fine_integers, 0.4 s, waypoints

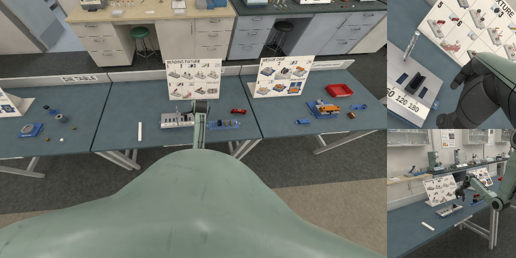R 635 42 96, 1 -4 -100, 98 18 1, 38, tips 20 17 149, 20 95 150, 8 53 89, -14 49 79. Camera 96 6 834, 49 5 -87, 10 -100 0
63512,4151,9564,19867,23867,-344,3751,1987,1716,14856,1995,9496,15002,812,5258,8868,-1352,4870,7906

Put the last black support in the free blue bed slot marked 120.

62497,-11741,9202,19388,23424,-1170,3756,1981,1716,14857,1997,9544,15002,813,5281,8972,-1351,4857,8019
